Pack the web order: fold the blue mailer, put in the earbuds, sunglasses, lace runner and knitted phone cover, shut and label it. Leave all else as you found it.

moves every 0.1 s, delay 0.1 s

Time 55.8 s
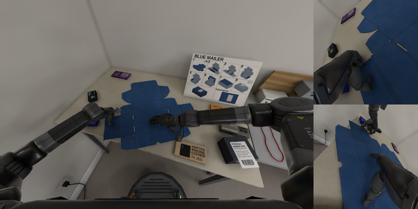C550 R505649324491599505411489545096t490480614i525633608m504640614r485634608l469610598e599569294 L424652341502599490515490402029t516483607i516423608m506456574r490460566l479461560e378596259 E500549

hold
Ri500501499
L500500498500499500500
hold
hold
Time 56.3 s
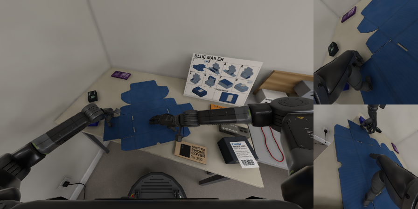C550 R505649324491599505411489545096t490480614i524633609m504640614r485634608l469610598e599569294 L423652340502599490516490402028t516483607i516424607m506456574r490460566l479461560e377596258 E500549

R500488500t520508509i499491507m500480509r502479511l503493504 L500493500
R500477502500499500500t525509509i497473515m500466511r503468513l503491506 L500486501
R500476511499494499500t520516509i497471515m500469509 L500480503
R500483520499490498500t508525506i498474510m500478503 L501481501500501500500i500499500e496491505
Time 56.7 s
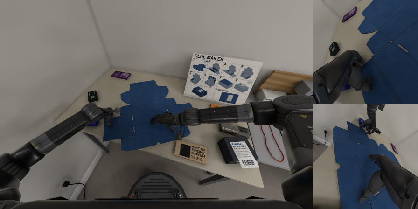C550 R504644324491599505411489545096t506485621i523621617m504621622r486615618l472603603e600566295 L423650340502599490517489402028t516483607i516424608m506456574r490460566l479461560e377595258 E500549

R501489523499490498500t503503501i499497501m500495501r500497501 L507487495502502500500
R501495518499493498500t501500500i500502499m500499500e473462516 L513495488504504500500
R502497516500494498500t501490498i500506498m500499500e484484508 L517499483506505500500
R502498516500494499500t500495499m500498500e499508501 L521500479507506501500
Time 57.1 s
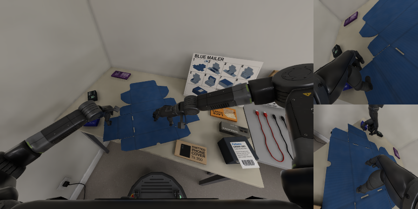C550 R505640332493600503406493533088t515497625i521598627m504603626r487602621l472601604e590547302 L426645338502600492514492401029t516483607i516423608m506456574r490460566l479461560e375593258 E500549

R501497517500492499500e505524498 L524499477508506501500
R502499517499492498500 L525500476508506500500
R501498517500492498500 L524500477508506500500
R501498518500492498500 L523501477507507500500
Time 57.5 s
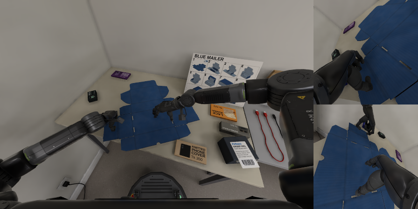C550 R505639339495600502403495524092t515492624i521597627m504601626r487602621l472601604e589553303 L434645330501600503505503400029t516483607i516423608m506456574r490460566l479461560e374595253 E500549

R500498518500491498500 L523500477507507500500
R501498518499492498500 L523500477508507500500
R501498518499492498500 L524500476508507499500
R501498518500492498500 L524500476508506499500
